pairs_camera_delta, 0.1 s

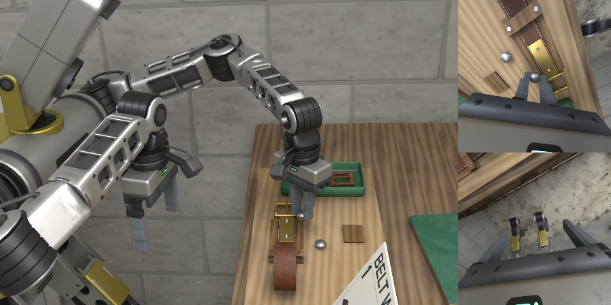R -120 121 1041, 6 87 48, -31 48 -82, 110. L 145 116 1228, 6 87 48, -66 -33 68, 21. Camera 764, -6 -87 -48

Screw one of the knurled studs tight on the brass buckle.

R: position x=+0 y=+0 z=+0 | L: position x=-11 y=-2 z=+5 rotation rx=-1.5 ry=-21.8 rz=-12.1 grip=-20
